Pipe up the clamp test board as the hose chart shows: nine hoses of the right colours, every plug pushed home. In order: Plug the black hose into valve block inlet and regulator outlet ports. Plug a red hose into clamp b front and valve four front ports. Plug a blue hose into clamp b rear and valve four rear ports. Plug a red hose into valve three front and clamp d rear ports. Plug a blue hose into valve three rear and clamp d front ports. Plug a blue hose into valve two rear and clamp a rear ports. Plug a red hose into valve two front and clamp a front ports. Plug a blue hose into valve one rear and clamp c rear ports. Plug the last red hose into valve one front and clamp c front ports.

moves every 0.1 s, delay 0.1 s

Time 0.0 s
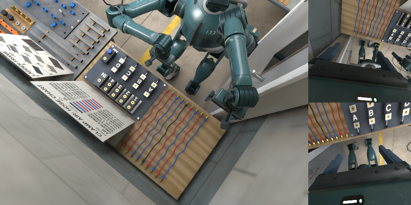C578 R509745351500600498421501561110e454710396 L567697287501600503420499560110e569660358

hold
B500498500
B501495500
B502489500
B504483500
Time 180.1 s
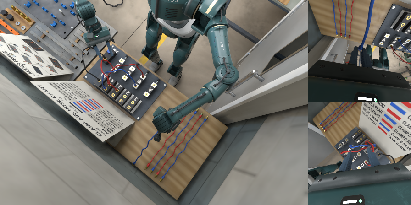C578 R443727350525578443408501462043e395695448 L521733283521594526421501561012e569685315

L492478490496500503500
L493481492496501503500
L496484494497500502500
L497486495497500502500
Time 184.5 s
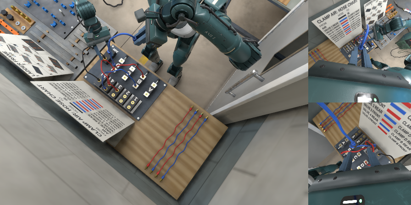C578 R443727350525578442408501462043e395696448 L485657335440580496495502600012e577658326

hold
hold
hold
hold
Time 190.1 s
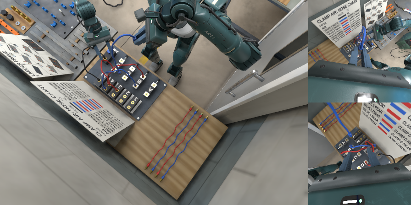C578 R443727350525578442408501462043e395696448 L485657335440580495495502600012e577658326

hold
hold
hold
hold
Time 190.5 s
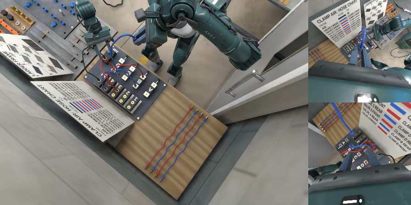C578 R443727350525578442408501462043e395696448 L485657335440580495495502600012e577658326

hold
hold
hold
hold
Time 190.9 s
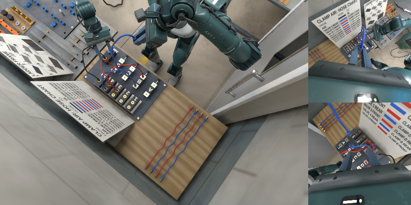C578 R443727350525578442408501462043e395696448 L485657335440580495495502600012e577658326

hold
hold
hold
hold
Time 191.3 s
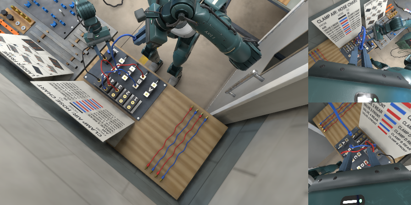C578 R443727350525578442408501462043e395696448 L485657335440580495495502600012e577658326

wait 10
R502502498
R505504495500499500497
R509509491500499500507
R512512487500500500496
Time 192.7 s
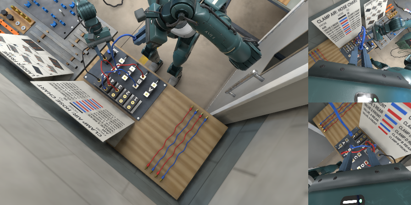C578 R445728349525578443408501461040e396696445 L485657335440580495495502600012e577658326

R515515484
R518516481499500500497
R519516480
R519514479500500501496
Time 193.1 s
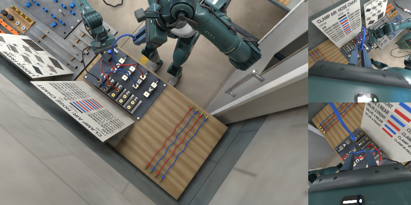C578 R450734343525578442408501461033e397698439 L485657335440580495495502600012e577658326

R515509479
R511504480e508498480
R506500485 Le500500500
R503499491e503498493
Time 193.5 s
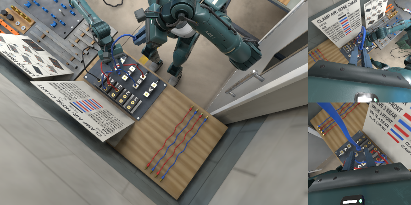C578 R458738333525578443408500461029e402699427 L485657335440580495495502600012e577658326

L500500500e498503502
R500497498499500500503
hold
R500499500500500500495
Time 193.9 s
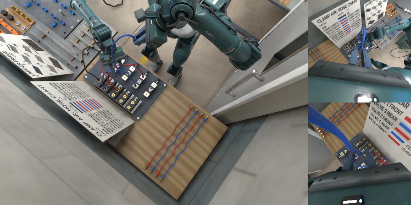C578 R458738331525578442408500461032e402700426 L485657335440580496495502600012e577659326

hold
hold
R500500500
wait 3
R500500500500499500472
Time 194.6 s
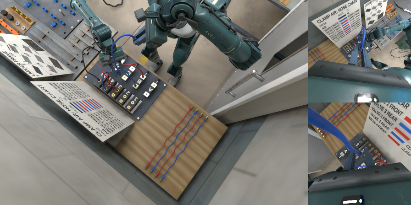C578 R458738331525578442408500461027e402700426 L485657335440580495495502600012e577658326

Re500497501
Le500500500
R500500500e500498501
Le498503501
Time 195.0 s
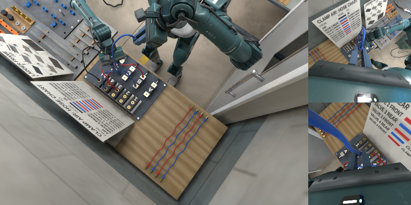C578 R458738331525578443408500460014e402699426 L485657335441580495495502600012e577658326

Re500497501
Le498503501
Re500497501
Le498503501
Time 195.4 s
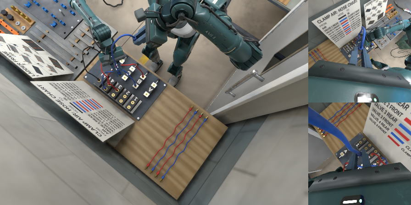C578 R458738332525578443408500460014e402700426 L485657335441580496495502600012e577658326

Re500497501
Le498503501
Re500496501
Le498503502
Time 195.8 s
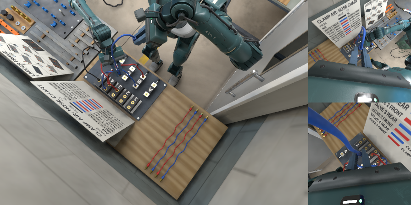C578 R458738331525578443408500460014e402699426 L485657335441580495495502600012e577658326

Re500497501
Le498504502
Re500496501
Le498503501
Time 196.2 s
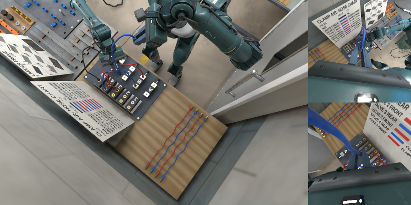C578 R458738331525578443408500460014e402699426 L485657335441580495495502600012e577658326

Re500496501
Le498504502
Re500497501
Le498503502
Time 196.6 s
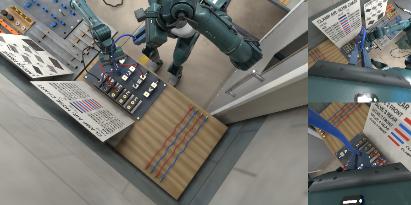C578 R458738331525578443408500460014e402699426 L485657335441580495495502600012e577658326

Re500496501
Le498504502
Re500497501
Le498504502
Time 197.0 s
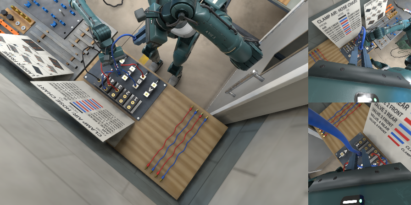C578 R458738331525578443408500460014e402700426 L485657335441580496495502600012e577658326

Re500497501
Le498503502
Re500496501
Le498504502
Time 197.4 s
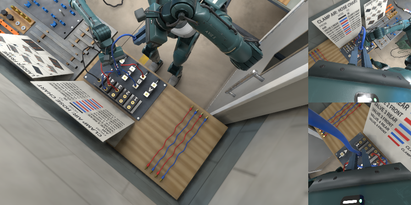C578 R458738331525578443408500460014e402699426 L485657335441580495495502600012e577657326

Re500496501
Le498504502
Re500497501
Le498503502
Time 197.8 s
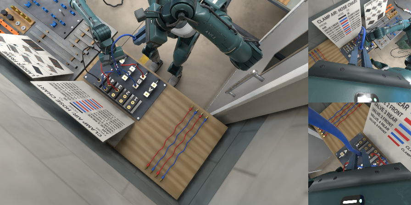C578 R458738331525578443408500460014e402699426 L485657335441580495495502600012e577658326

Re500496501
Le498504502
R500497499 L500498500
R500501500
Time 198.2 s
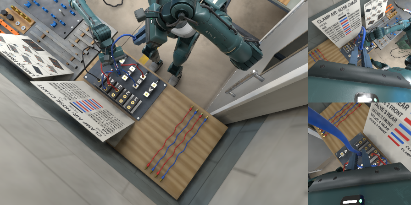C578 R458738331525578443408500460014e402699426 L485657335441580496495502600012e577658326

hold
hold
hold
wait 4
R500497502500502500500 L498504498500501500500
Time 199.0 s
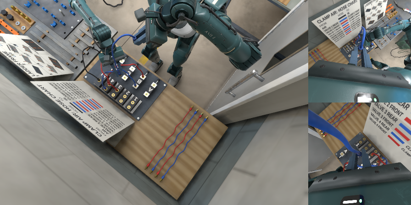C578 R458738331525578443408500460014e402700426 L485657335440580495495502600012e577658326

R499494504500504500500 L496509496500502500500
R498489508500507499500 L493516492500504500500
R498486511500510499500 L490522489500505500500
R497486514500512500500 L488530487500506500500
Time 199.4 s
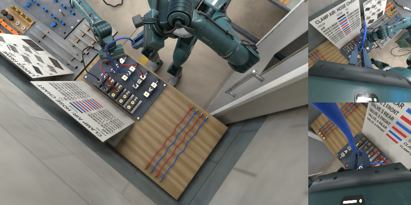C578 R457734334521578441405501467014e402699427 L483662332440580498499502600012e576661324

R497488516501513500500 L487534486500507501500
R496492517501514500500 L485536485500507501500e499519491
R495496517500515500500 L484536484500507500500
R495500517500515500500 L484536483500507500500
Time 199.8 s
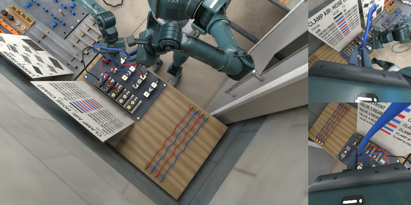C578 R455730340509578438401501487014e400695430 L477676326440580504509502600012e576669320

R495502518500514500500 L485536482500508500500
R495503518500514500500 L485536484500508500500
R495503517500515500500 L483535489499507500500e491515495
R494502517501515500500 L482535493499507500500
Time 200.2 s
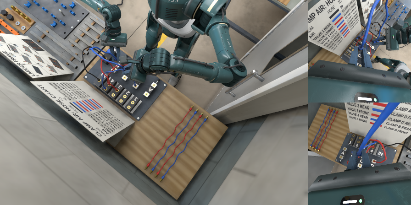C578 R453731348496578437400501509014e399694433 L470692319441580511521501598012e572677317

R495502518501514500500e500494501 L481536495500508500500
R496502518500514500500 L480537497500508500500
R497502518500515500500 L479536500500508500500
R497502518500515500500 L479536501500508500500
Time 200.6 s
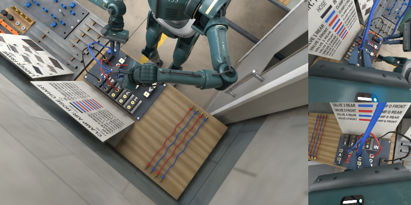C578 R450731356482578440405501530014e399692433 L462707317443580518532502595012e566684315

R496502518500514500500 L479537501500508501500e481516499
R496505518500514500500e502497496 L481537499500508501500
R497510518501515500500 L482537499500508500500
R498519515501515500500 L482538500500508500500
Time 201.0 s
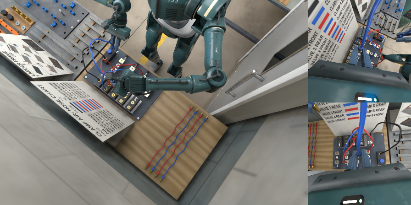C578 R448733363470578445413502550014e400691432 L453723317445580525543502590012e558690314

R498528512501514500500 L482542501500507500500
R497532511500514500500 L484539500499506500500
R497536512500515500500 L488539500499505500500
R498539513500514500500e505522489 L491540500500503500500
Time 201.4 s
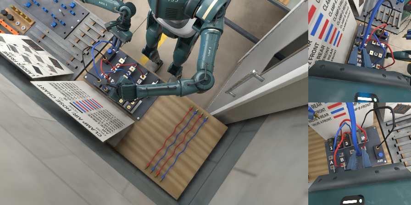C578 R446745369459578453426501567014e401696427 L446740317448580530553502585012e550699314

R499541512500512500500e505515489 L492541501500503500500e490520504
R499541509500509500500e505511490 L492541503500503500500
R499540506500506500500 L492539503e489517506
R500542503 L494545503500501500500
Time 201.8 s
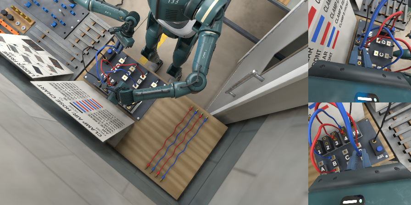C578 R446763374452578460438501578014e404703423 L442758318450580533556502583012e544708316

R501540500 L494540501500501501500
R502539500 L497539502500501500500
R502532499 L498531501
R501523500 L499522500
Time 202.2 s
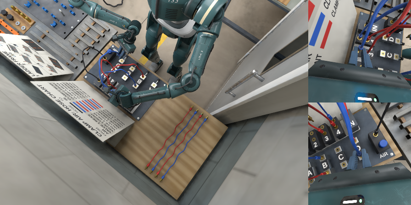C578 R446779374451578461439501579014e406713421 L440774318450580534558501582012e540717319

R500513500 L499514500
R500505500 L499506500
L500502500
hold
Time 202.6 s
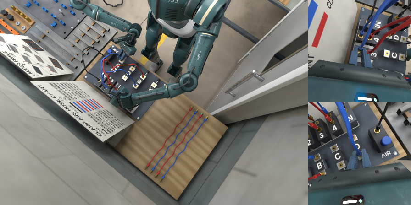C578 R446784374451578461439501579014e407717422 L440780318450580533558502582012e539721320

hold
R500500500
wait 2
L500500499
L499502497e497496501
L499503497
L499504497
L499505499
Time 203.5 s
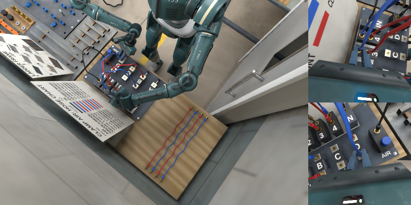C578 R446784374451578461439501579014e407716422 L439780317450580533558502582012e538720321

L499504500
L499504500
L500505500
L500506500
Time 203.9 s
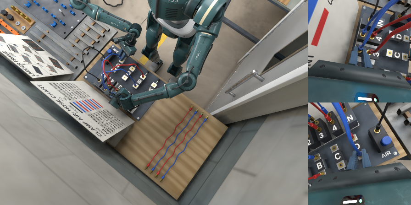C578 R446784374451578461439501579014e407717422 L439782317450580533558502582012e537721321

L499505499
L499505499
L499507499499499499500
L499509499
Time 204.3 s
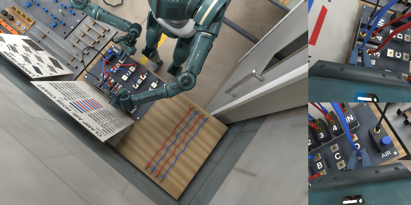C578 R446784374451578461439501579014e407717422 L439784317450580534558501582012e537722322

L499512499
L499514499
L500516499
L501517499
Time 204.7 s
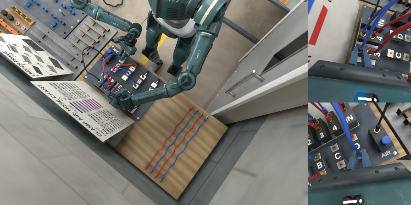C578 R446784374451578461439501579014e407717422 L439784317449579534557502582012e537723322

L499502499500500500500
L499502499499500498500
hold
hold
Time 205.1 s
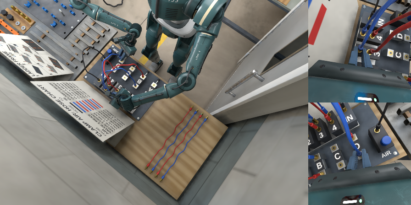C578 R446785374451578461439501579014e407717422 L439784317450580535558500582012e537723322

hold
hold
L499500498
L500500499
hold
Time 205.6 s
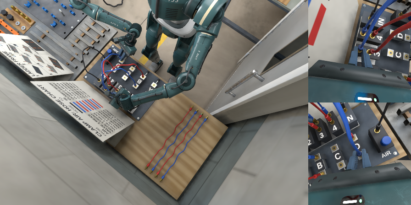C578 R446784374451578461439501579014e407717422 L439784317451580534558501582012e537723322

L500502499499499500500
L501503500
L500505500
L500507500
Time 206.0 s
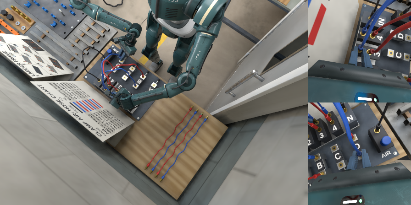C578 R446784374451578461439501579014e407717422 L439784317450580533557502582012e537723322

L500508500
L501509500
L501511500
L501512500
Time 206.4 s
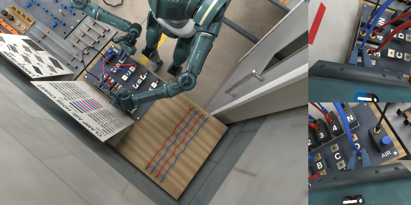C578 R446784374451578461439501579014e407717422 L439785317450580533557502582012e537723322

L501512500
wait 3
L500507500
L500505500
L500504500
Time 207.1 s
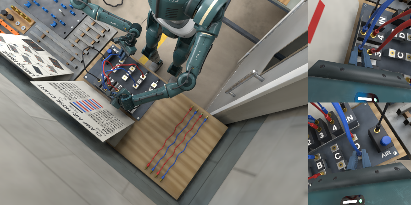C578 R446784374451578461439501579014e407717422 L439786317449579533557502582012e537724322

L500502500
hold
hold
R500501500
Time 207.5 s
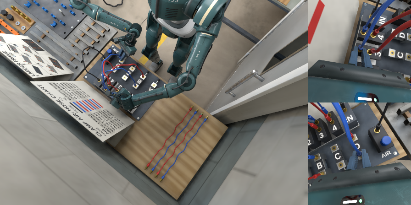C578 R446784374451578461439501579014e407717422 L439786317450580533557502582012e537724322

R499502499
R499504499
R499505499
R500505500
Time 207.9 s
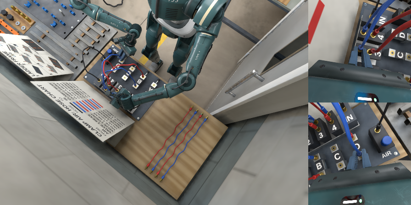C578 R446785373451578461439501579014e407717422 L439786317450580533557502582012e537724322

R500505500
R499505499
R500505499
R500505500
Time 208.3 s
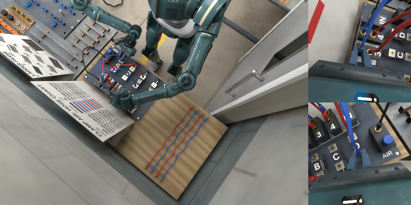C578 R446787373451578461439501579014e407718422 L439786317450580533557502582012e537724322

R501505500
R500506500
R500506500
R500506499
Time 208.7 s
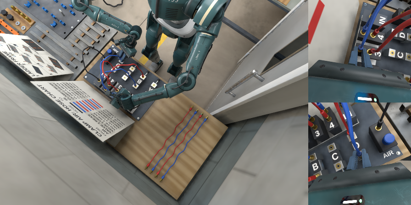C578 R446789373451578461439501579014e407719422 L439786317450580533557502582012e537724322

R500507499
R500509499
R500510500
R500509500
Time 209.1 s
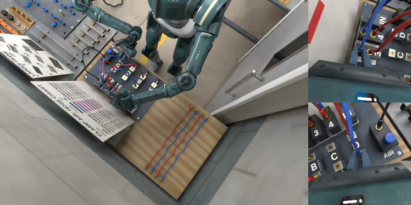C578 R446790373451578461439501579013e408720422 L439786317450580533557502582012e537724322

R500508500
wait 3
R500506500
R500505500
R500504500
R500503500
hold
hold
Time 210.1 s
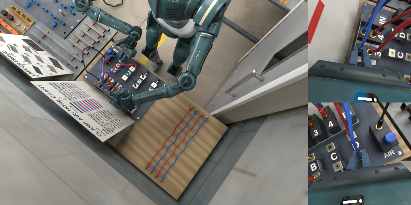C578 R446790373451578461439501579013e408721422 L439786317450580533557502582012e537724322

R500501500 L500501500
R500500500501500499515 L500500499500500500515
R500500500501500499507e500496498 L499500499500500500509
hold
hold
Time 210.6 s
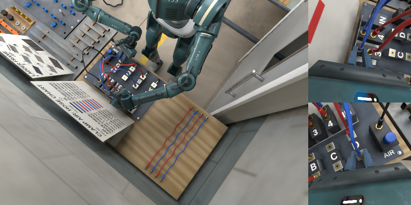C578 R446791373451578461439501579026e408720422 L439786317450580533557502582021e537724322

hold
hold
R502498502 L504497498
R504494503 L508494495
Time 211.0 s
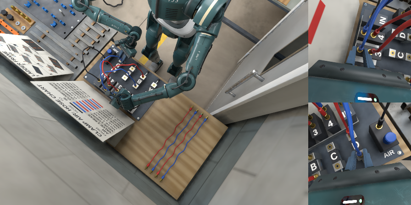C578 R446790373452578461439501579020e408720421 L439786317450580533557502582021e537724322

R507488505500499500500 L516487491500499499500
R509483506501499499500 L523481490499498498500e522484488
R509478507503498497500 L532476487497496495500
R508475506505496495500 L537475487497495494500
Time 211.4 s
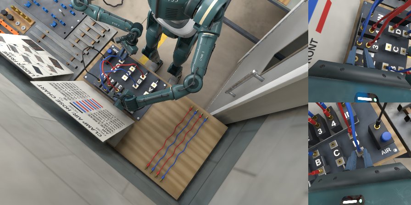C578 R449784376453579462438501578020e408718421 L447779313451582531555502583021e544720319

R504475505506495494500 L540475487496493493500
R501476503506495493500 L540475488496493491500
R500477501506494493500 L541474489496492490500e532472493
R500479500506494494500e492479511 L541475490496491490500
